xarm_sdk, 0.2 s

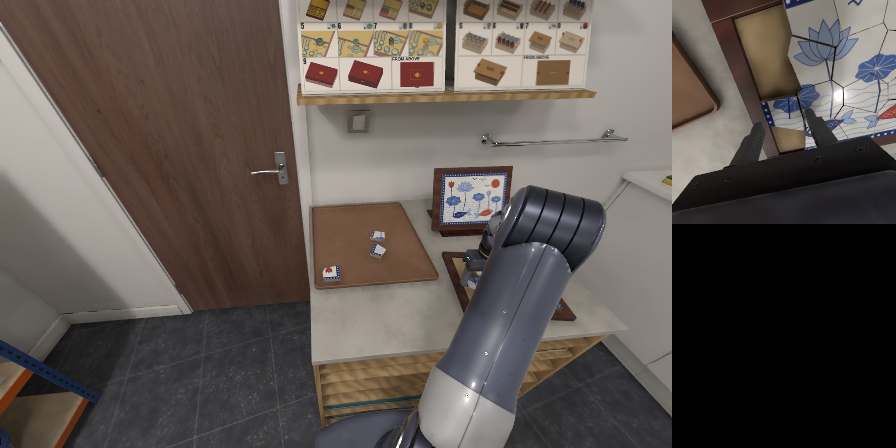R 467 -335 865, 0 -1 -100, -11 -99 1, 60. Base. Camera 26 144 1492, 77 -7 -63, -10 -100 0
arm.set_servo_cartesian([466.7, -335.1, 865.3, 179.7, 0.0, -6.0])
arm.set_gripper_position(461)
base.move(0.0, 0.0, 0.0)

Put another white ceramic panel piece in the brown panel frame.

arm.set_servo_cartesian([466.4, -335.2, 879.3, 179.7, 0.0, -6.0])
base.move(0.0, 0.1, 0.0)
